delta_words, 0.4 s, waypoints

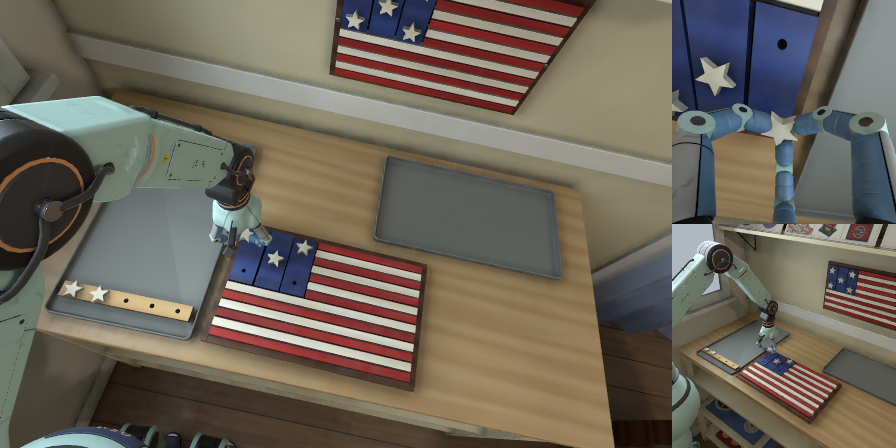R -116 754 359, 3 100 -2, -86 4 50, 20, tips 0 -20 132, 14 9 132, -15 9 131. Base. Camera 1647, 9 88 46, 99 -10 0

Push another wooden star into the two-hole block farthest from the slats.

R right 18 down 11 away 12 cw 1 tipright 1 close 15t500504497i500497499m500497499 B500500500
